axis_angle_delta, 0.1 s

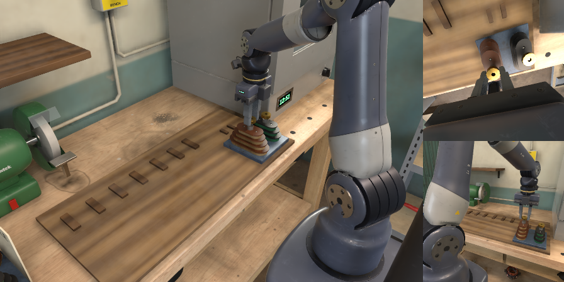R 435 -167 1008, 0 0 -100, 0 -100 0, 28. Base. Camera -35 562 1536, 53 -62 -58, -76 -65 0

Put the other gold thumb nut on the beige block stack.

position: 0.0 0.0 -0.2; rotation: 0.00 0.00 -1.00 6.0; gripper: 0.1
base: 0.0 0.0 0.0
